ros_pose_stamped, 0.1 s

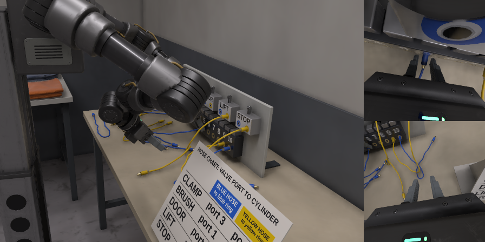R 348 -165 196, 69 13 -71, 18 -98 0, 30. L 624 239 69, 46 9 -89, 18 -98 -1, 30. Base. Camera 155 -1164 687, 24 90 -37, 97 -25 3
right_pose: {position: {x: 0.3484, y: -0.1651, z: 0.1958}, orientation: {x: -0.921, y: -0.084, z: -0.380, w: 0.035}}
right_gripper: {position: 0.0296}
left_pose: {position: {x: 0.6245, y: 0.2393, z: 0.0693}, orientation: {x: -0.967, y: -0.086, z: -0.238, w: 0.024}}
left_gripper: {position: 0.0296}
base: {forward: 0.0000, left: 0.0000, turn_left: 0.000}

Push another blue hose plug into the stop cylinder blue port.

right_pose: {position: {x: 0.3485, y: -0.1651, z: 0.1958}, orientation: {x: -0.921, y: -0.084, z: -0.380, w: 0.035}}
left_pose: {position: {x: 0.6143, y: 0.2357, z: 0.0830}, orientation: {x: -0.964, y: -0.081, z: -0.253, w: 0.023}}
base: {forward: -0.0001, left: 0.0000, turn_left: 0.000}
